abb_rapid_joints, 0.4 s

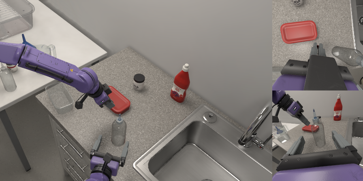R joints 110 62 41 129 -53 45 118, 538 -135 115, 84 53 -14, 53 -85 0, 94. L joints 124 4 39 76 -47 -42 48, 658 21 107, 46 -15 -87, -32 -95 0, 7. Torso joints 779. Camera 175 -523 975, 52 44 -73, 71 -70 8
T_ROB_R: MoveAbsJ [110.4,62.5,40.6,128.7,-53.0,44.6,118.0], vmax, fine, tool0;
T_ROB_R: g_MoveTo 94.0;
T_ROB_L: MoveAbsJ [123.9,3.6,39.0,76.3,-47.4,-42.3,48.3], vmax, fine, tool0;
T_ROB_L: g_MoveTo 7.4;
Set_torso [779.4];

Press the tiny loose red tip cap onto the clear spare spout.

T_ROB_R: MoveAbsJ [110.5,62.4,40.6,128.7,-52.8,44.6,117.9], vmax, fine, tool0;
T_ROB_L: MoveAbsJ [123.6,20.6,46.0,90.8,-65.2,-17.1,21.6], vmax, fine, tool0;
T_ROB_L: g_MoveTo 5.2;
